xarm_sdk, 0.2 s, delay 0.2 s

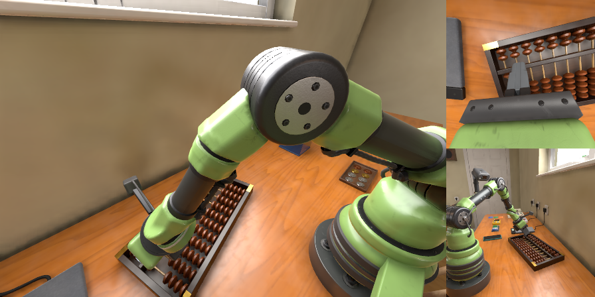R 302 301 69, 53 7 -84, 25 -96 8, 0. Camera 66 321 425, 62 -55 -56, -66 -75 0
arm.set_servo_cartesian([301.6, 300.8, 69.1, 174.3, -32.2, 17.7])
arm.set_gripper_position(0)

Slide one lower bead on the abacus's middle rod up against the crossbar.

arm.set_servo_cartesian([309.1, 208.9, 69.5, 171.6, -32.0, 18.7])
